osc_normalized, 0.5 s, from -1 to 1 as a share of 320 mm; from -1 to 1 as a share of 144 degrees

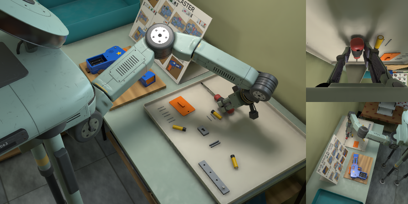R 753 -153 34, 9 57 -81, -99 16 0, 37. Base. Camera -41 -734 1004, 43 56 -71, 78 -62 -3

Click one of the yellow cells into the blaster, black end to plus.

[0.000, 0.001, 0.005, 0.000, 0.000, 0.000, 0.24, 0.000, 0.000, 0.000]
